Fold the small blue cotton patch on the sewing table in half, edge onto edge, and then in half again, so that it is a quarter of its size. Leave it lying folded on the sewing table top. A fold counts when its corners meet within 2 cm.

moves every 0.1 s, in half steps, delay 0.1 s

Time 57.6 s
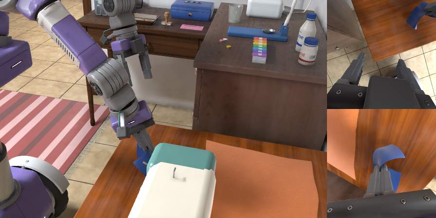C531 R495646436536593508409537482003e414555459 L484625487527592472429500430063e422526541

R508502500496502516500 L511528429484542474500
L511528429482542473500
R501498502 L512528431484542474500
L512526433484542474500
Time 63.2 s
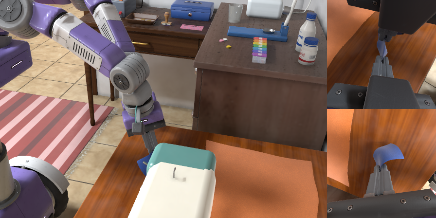C531 R496648437524597505405524482003e416567459 L494651451530574440405524482003e437569537

R478518505 L477512511523494505500
R470516503 L469512509514496503500
R464516504 L463516508
R460514505 L459516507502500499500
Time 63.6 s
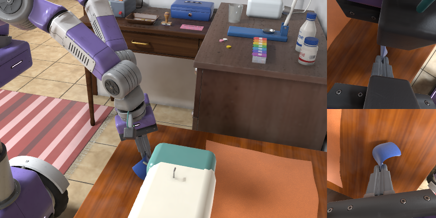C531 R492652438524597505405525482003e416563462 L490653452530582451405524481003e434560528

R458514505501500496500 L457516506503500497500
R458512503502500490500 L456514504502500490500
R459512501504500484500 L454516504504500484500
R461512501505500477500 L458514503507500479500
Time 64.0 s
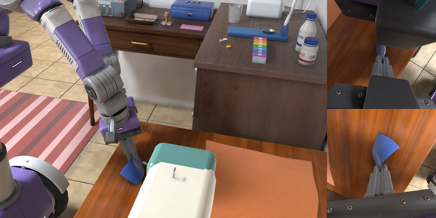C531 R483655439528596506406528482003e414553463 L481656453533581452406528482003e429552519

R465514500505500470500 L465514502508500473500
R472520504505500477500 L475510500505500477500
R483512502504500484500 L485508501504500482500
R487504503500498490500e445530356 L491510502503500486500
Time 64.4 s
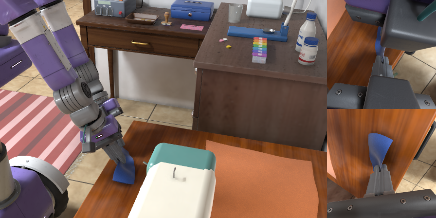C531 R475659440546588510413547484003e408544443 L473658454549575455413546483003e412548496

R483506504502496492500e442548369 L490510500503500488500e457520455
R490500500503498486500e439564383 L486508497505500489500e455522457
R499494494503500478500e431578391 L488508497506500483500e451526456
R500494492504502474500 L488510499505500479500e440538451
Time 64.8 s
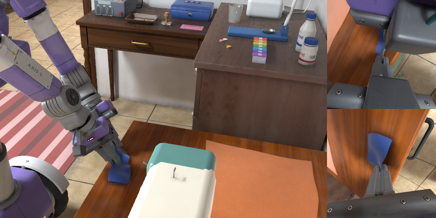C531 R472659440553584511418554483003e396554415 L472658454556570457418556484003e403552486

R499496496503502478500 L488508499504500482500e448538459
R499498498503500488500 L492508500502498490500e475518482
R502500500501500496500 L498506501e497504497
Le502502500
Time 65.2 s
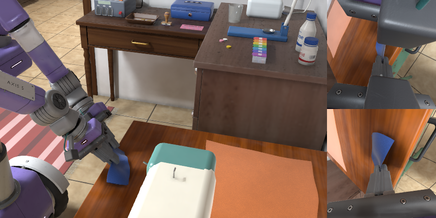C531 R472658439563577512425564485003e385566401 L470659454564564458425565485003e393557479

hold
hold
hold
R500500500 L500502500501500502510
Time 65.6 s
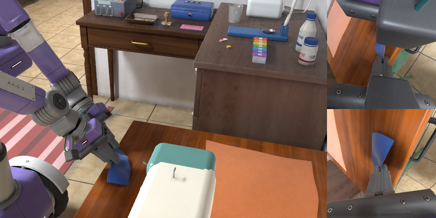C531 R472658439563577512425564485003e385566401 L470659454564564458425565485003e393557479

L500500500
L500496500500500500511
hold
hold
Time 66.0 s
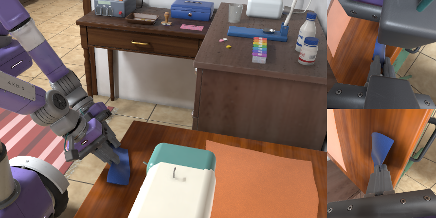C531 R472658439563577512425564485003e385566401 L470659454564565459425564485014e394557479

hold
L498498501
L487490511
L478482526501500502507
R500500500500500498500 L471470547504498511500
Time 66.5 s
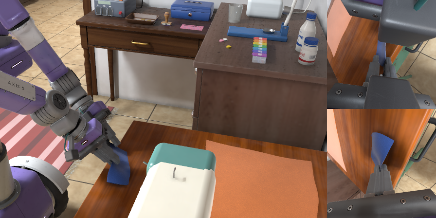C531 R472658439563577512425564485003e385566401 L469658455564565458425564485014e393555479

R500502500501500496500 L473460563508496520514
R498504500501500494500 L485452574512492529500
R498506500501500494500 L498450580514490538508
R500504500 L512450581515490541500
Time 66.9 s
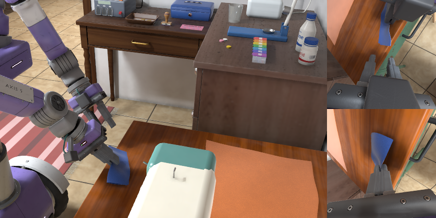C531 R472659439565575512426566486003e384569400 L463649467555575464417554486028e397539488

R501502502500500500518 L526450580515490541507
R502500500500500500500 L538448575516490537500
R500498500 L543446570515490534507e565492661
L534454555513492532500e544510611
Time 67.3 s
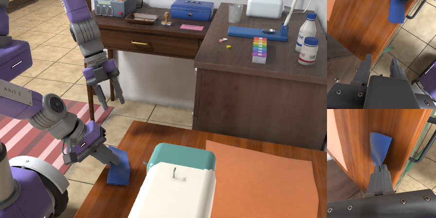C531 R472660439565575513427567486003e383570399 L466640482536590475407532484043e414523523

L524468538510494529500
L513484522506496518500
L504496507
hold
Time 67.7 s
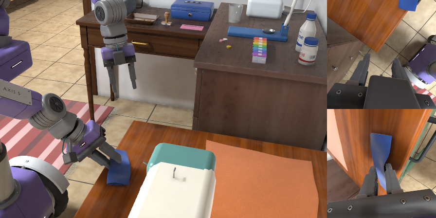C531 R472659439566574513427567486021e383570399 L473632493515598485403512480050e421526539

L500500500
hold
R496494499
R488488497
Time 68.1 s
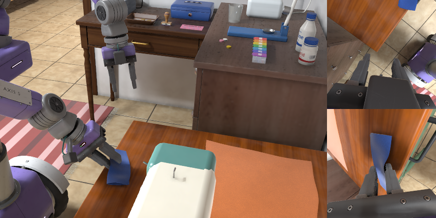C531 R472659439566574513427567486021e383570399 L473632493515598485403512480050e421526539

R482480498
R478476499
R476478505497494512500
R476480507493486523503
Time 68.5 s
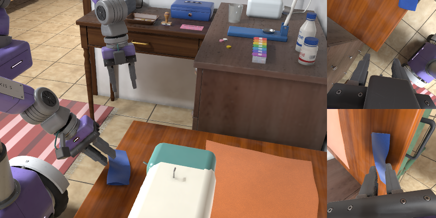C531 R467655438565575513426566485021e380567397 L473632493515598485403512480050e421526539

R482482506492486525500
R487486503495490519500
R486496507498492518500
R483502510498492518500
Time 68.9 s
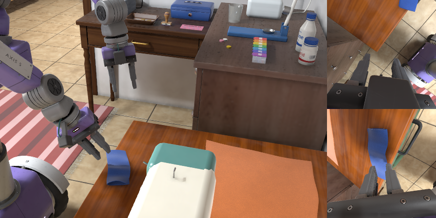C531 R463652440551585515419553476024e388547408 L473632493515598485403512480050e421526539

R493494504495494511500e554432619
R495500505498496510500e557452634
R491504504498496510500e557474645
R495488497495496511500e542484645
